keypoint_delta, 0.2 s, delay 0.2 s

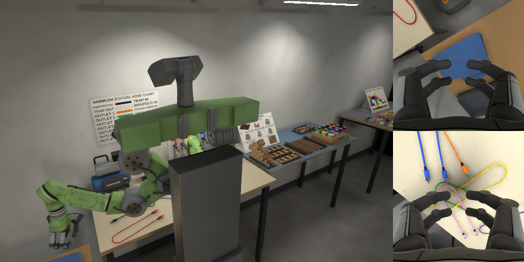R -42 878 1296, 0 100 0, 9 0 100, 25, tips 18 -20 131, 18 21 131, -18 20 131, -18 -21 131. L -555 782 714, 0 100 0, 0 0 -100, 25, tips 19 21 130, 18 -20 131, -18 -20 130, -18 21 131. Base. Camera 982, -1 39 92, 100 3 0

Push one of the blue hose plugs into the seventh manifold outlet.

R501501501499499496500499505i500500500m500500500r500500501 L501499501499501496499501505t500501500i500500500m500500500r500500500 B462577500
